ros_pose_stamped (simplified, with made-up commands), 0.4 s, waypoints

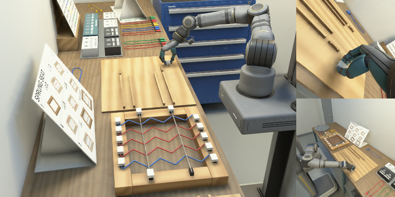R 343 -390 27, 0 0 -100, 100 0 0, 14, tips 13 26 104, 19 52 105, 6 52 105. Base. Camera 619 1151 743, -10 -86 -51, -99 12 -2
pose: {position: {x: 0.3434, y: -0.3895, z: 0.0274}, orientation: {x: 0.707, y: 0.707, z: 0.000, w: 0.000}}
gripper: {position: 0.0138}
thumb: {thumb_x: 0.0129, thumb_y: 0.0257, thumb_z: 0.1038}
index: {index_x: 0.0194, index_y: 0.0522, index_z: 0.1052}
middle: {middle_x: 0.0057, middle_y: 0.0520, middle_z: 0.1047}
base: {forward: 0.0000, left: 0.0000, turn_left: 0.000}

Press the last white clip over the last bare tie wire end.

pose: {position: {x: 0.3616, y: -0.3616, z: 0.0647}, orientation: {x: 0.708, y: 0.707, z: 0.000, w: 0.000}}
gripper: {position: 0.0000}
thumb: {thumb_x: 0.0147, thumb_y: 0.0425, thumb_z: 0.0978}
index: {index_x: 0.0182, index_y: 0.0432, index_z: 0.1022}
middle: {middle_x: 0.0051, middle_y: 0.0434, middle_z: 0.1011}
base: {forward: 0.0000, left: 0.0001, turn_left: 0.000}
